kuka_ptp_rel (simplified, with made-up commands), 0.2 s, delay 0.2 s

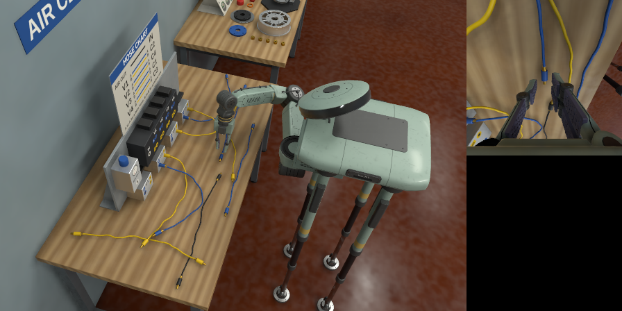R joints 82 96 -65 126 119 -97 -42, 558 -65 72, 0 21 -98, -100 -2 0, 27. Torso joints 579. Base. Camera 216 1169 1528, 15 -63 -76, -96 -28 4

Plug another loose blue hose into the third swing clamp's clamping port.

PTP_REL {A1 0.71, A2 -1.38, A3 -2.67, A4 1.47, A5 -2.45, A6 1.43, A7 -0.79}
